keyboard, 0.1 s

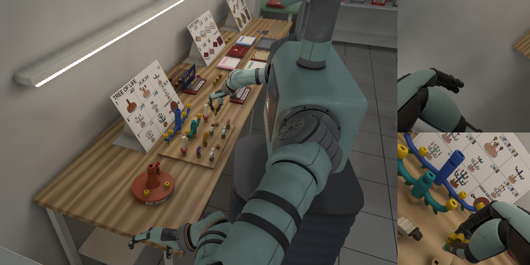R 83 801 1261, 0 100 0, -94 0 35, 7, tips 13 29 104, 17 48 105, 3 48 106. L -119 718 460, -42 91 4, 90 42 -10, 81, tips 13 10 103, 18 -89 104, 3 -90 105. Base. Camera 925, 0 60 80, 100 0 0

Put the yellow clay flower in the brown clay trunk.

R> a8 r19 s13 x7
